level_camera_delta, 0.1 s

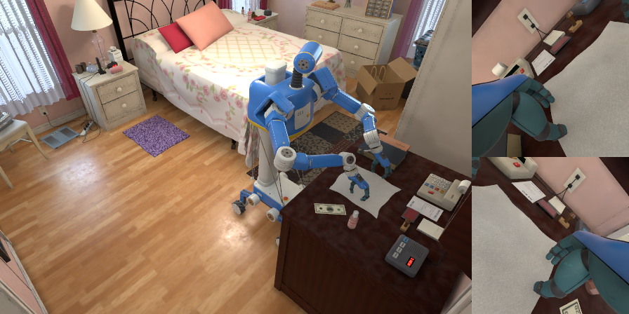R 620 1251 1121, 0 100 0, 69 0 -72, 48, tips 15 15 124, 21 78 125, 4 78 125. L 784 1251 1278, 0 100 0, -69 0 72, 48, tips 15 -15 124, 21 -78 125, 4 -79 125. Base. Camera 2121, -1 66 76, 100 2 0

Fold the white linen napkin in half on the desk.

R500517500500500500500t500500500i500500500m500500500 L500516500500500500500t500501500i500500500m500500500 B500500500
